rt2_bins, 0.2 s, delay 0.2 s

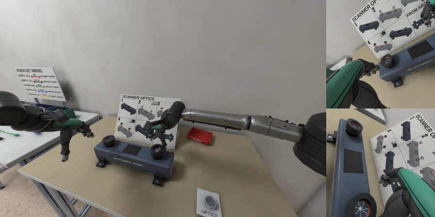R 564 82 119, 0 0 -100, 73 68 0, 77, tips 9 -2 123, 23 89 125, 7 89 126, -10 40 66, -21 39 60. L 442 352 194, 0 0 -100, -100 0 0, 96, tips 15 12 123, 21 -106 124, 4 -106 125, -13 -107 122, -28 -104 102. Base. Camera 158 7 476, 91 10 -40, 10 -99 -2

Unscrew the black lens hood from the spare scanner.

0 105 117 128 128 128 128 77 129 125 128 128 128 128 128 128 128 128 128 128 128 128 128 128 128 128 128 128 128 0 128 128 128 128 128 128 128 128 128 128 128 128 128 128 128 128 128 128
